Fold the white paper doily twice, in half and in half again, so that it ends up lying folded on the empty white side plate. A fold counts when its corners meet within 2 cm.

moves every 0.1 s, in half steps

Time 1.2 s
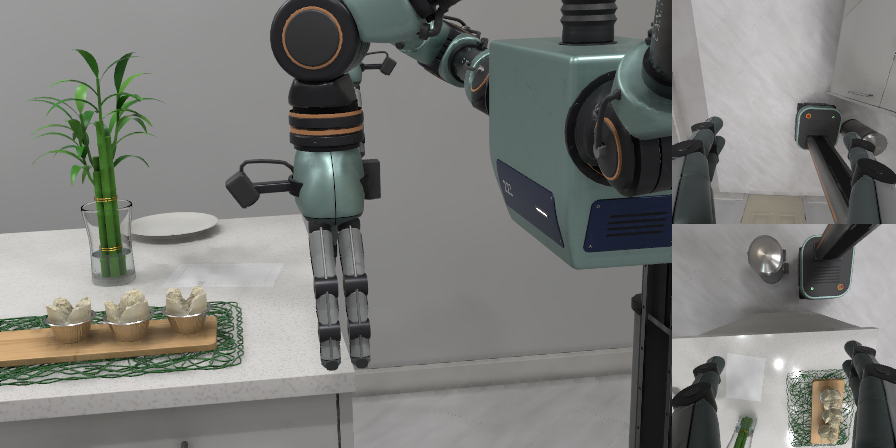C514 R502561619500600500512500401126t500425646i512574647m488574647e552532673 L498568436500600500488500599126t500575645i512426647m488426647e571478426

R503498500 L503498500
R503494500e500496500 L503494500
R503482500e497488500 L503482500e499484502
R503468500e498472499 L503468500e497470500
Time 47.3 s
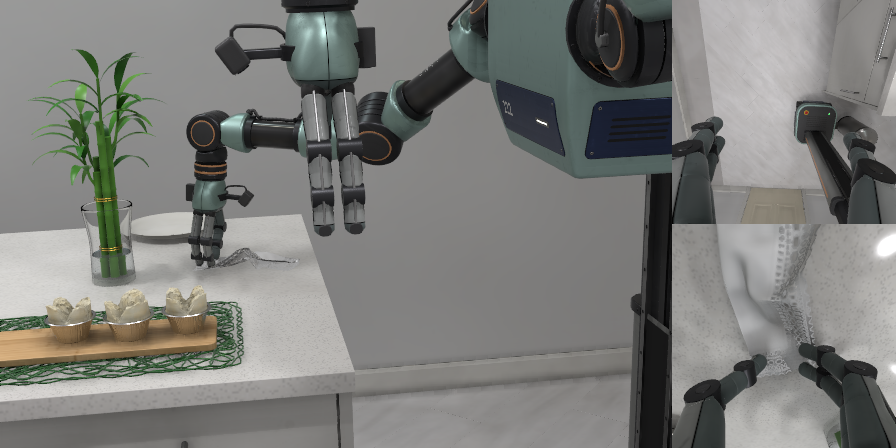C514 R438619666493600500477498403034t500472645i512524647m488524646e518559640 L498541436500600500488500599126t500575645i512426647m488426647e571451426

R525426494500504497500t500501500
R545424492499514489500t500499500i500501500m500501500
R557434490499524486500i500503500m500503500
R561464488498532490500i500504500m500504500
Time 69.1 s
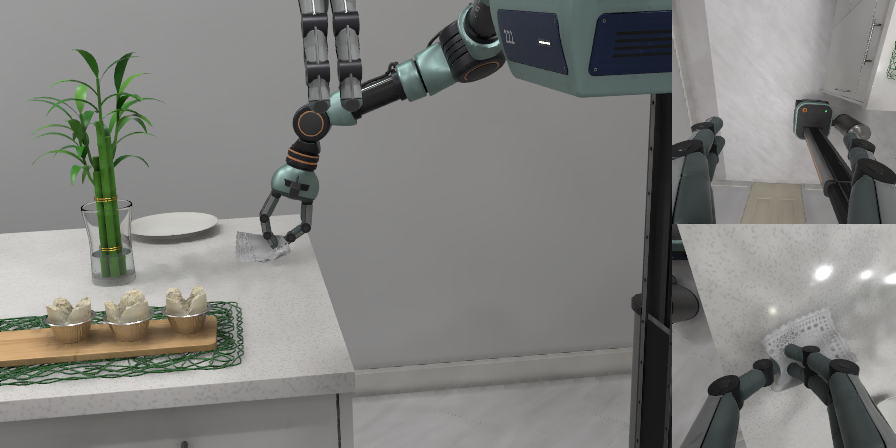C514 R470617674470595498405470493000t500492645i512509646m488511646e560530664 L498518436500600500488500599126t500575645i512426647m488426647e571428426

hold
hold
R506502499502500488500
R507506498503500477500
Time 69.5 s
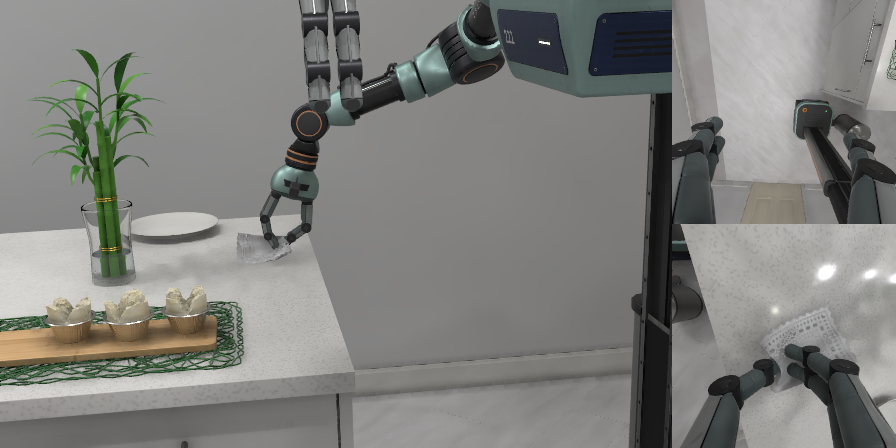C514 R471617675473596498404473493000t500493645i512509646m488511646e559531664 L498518436500600500488500599126t500575645i512426647m488426647e571428426

R506508499503500474500t500501499i500499499m500498499
R506508499502500476500t500496500i500503500m500501500
R506506499502500478500t500490501i500508501m500507501
R507502498502500478500t500493501i500506501m500504501
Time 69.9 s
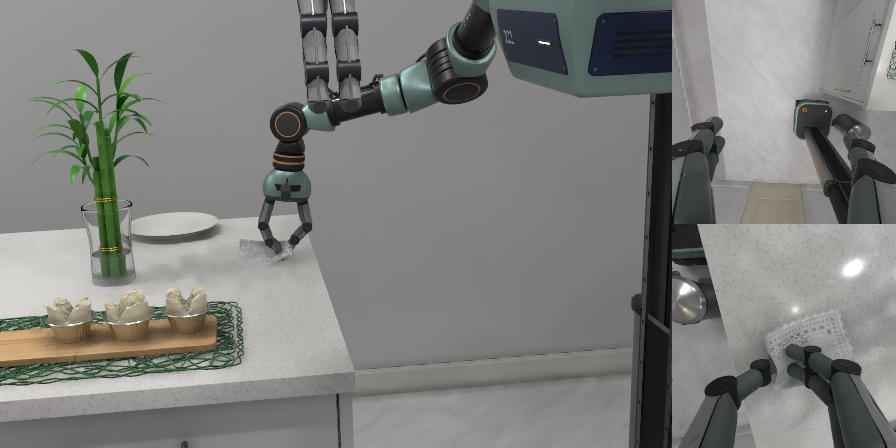C514 R472619675491600500401491493006t500488645i512511646m488511646e552538658 L498518436500600500488500599126t500575645i512426647m488426647e571428426

R508500499502500481500t500486500i500513501m500513501
R508496499501500486500t500495500i500507501m500508501
R508496499502500488500t500491500i500510500m500515500
R506496499500500490500m500513500
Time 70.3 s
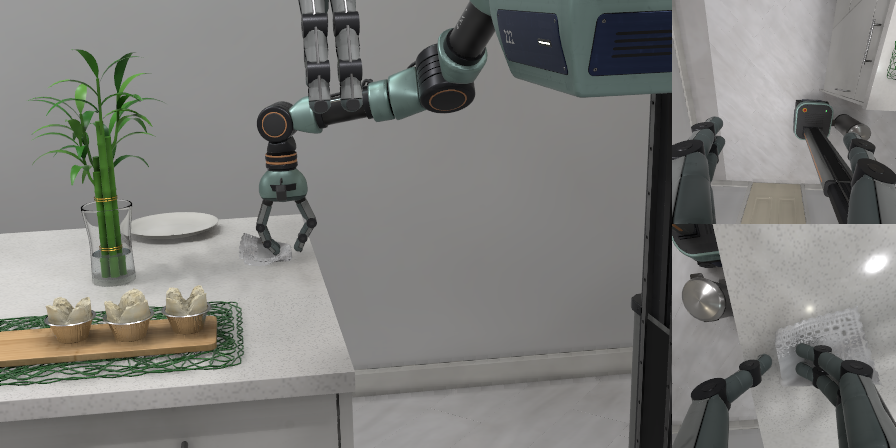C514 R473619674502600500400502493027t500478646i512522647m488522647e547541654 L498518436500600500488500599126t500575645i512426647m488426647e571428426

R506498499i500504500m500511499
hold
hold
Rm500501500
Rm500499501
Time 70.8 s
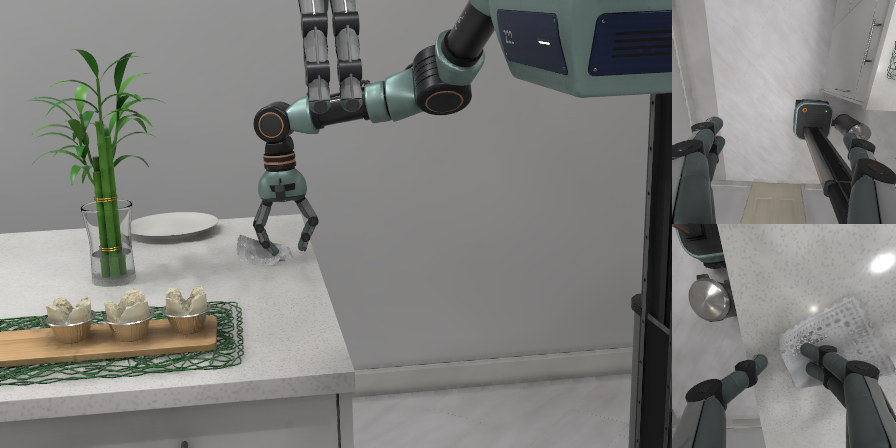C514 R474618674505600500400505493038t500473646i512526647m488532646e546541654 L498518436500600500488500599126t500575645i512426647m488426647e571428426

R502500501501498498500t500498500i500502500m500500501
R500504503502492491500m500500501
R500508503503488487500t500496500i500503500m500501500
R502508501501490486500
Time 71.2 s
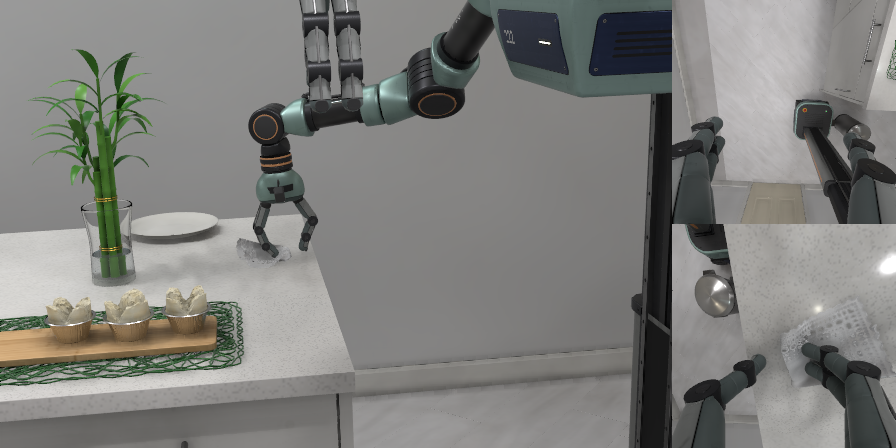C514 R474619675510599502401510488040t500471646i512527647m488530646e542543651 L498518436500600500488500599126t500575645i512426647m488426647e571428426

R503508500502492488500i500503500
R504508498502496491500
R504508498501498493500i500503500
Rm500501501
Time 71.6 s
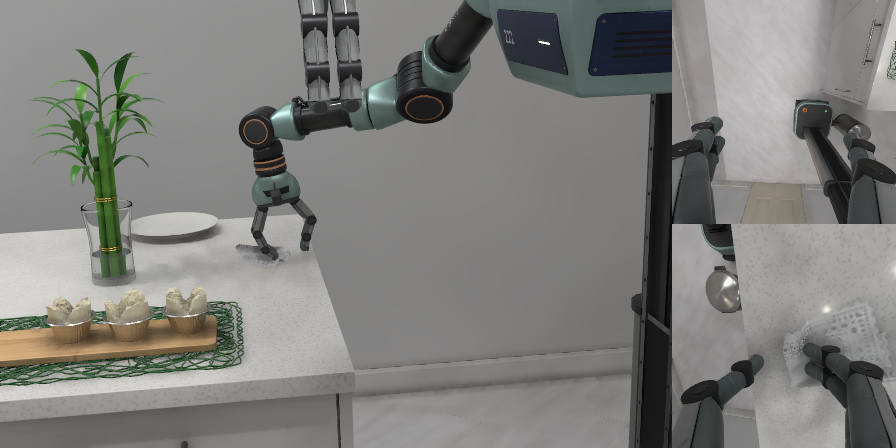C514 R474620675516599503403517485043t500469646i512529646m488530646e537544648 L498518436500600500488500599126t500575645i512426647m488426647e571428426

Rm500501502
R506506499
Ri500503501
hold
hold
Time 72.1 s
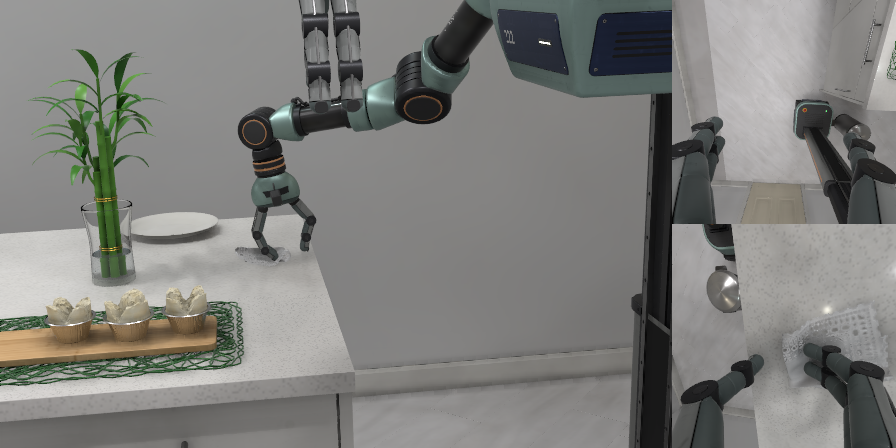C514 R474620675517599503403517485043t500469646i512529646m488530647e537544647 L498518436500600500488500599126t500575645i512426647m488426647e571428426

R506494499
R506482499i500503501
R507470503500496500500i500501501
R512464507500492500500i500499500
